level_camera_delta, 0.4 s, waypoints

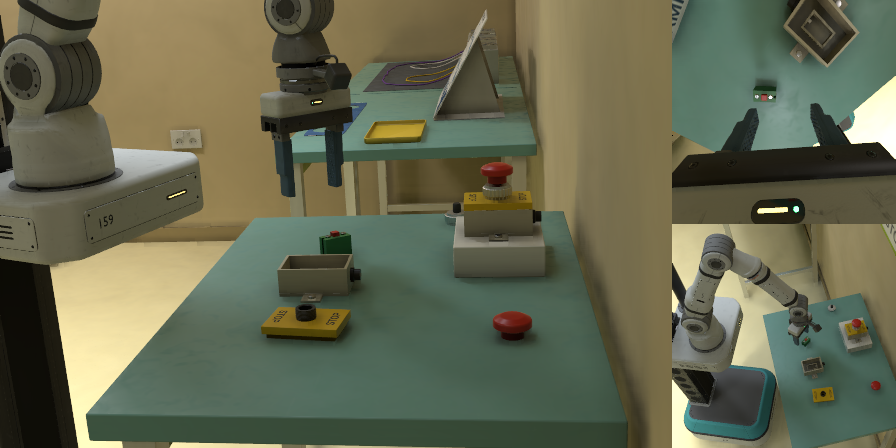R -50 273 1171, -1 100 0, -82 -1 -58, 62. Camera 382, -2 27 96, 100 7 0

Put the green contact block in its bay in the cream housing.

R526556525501514499500
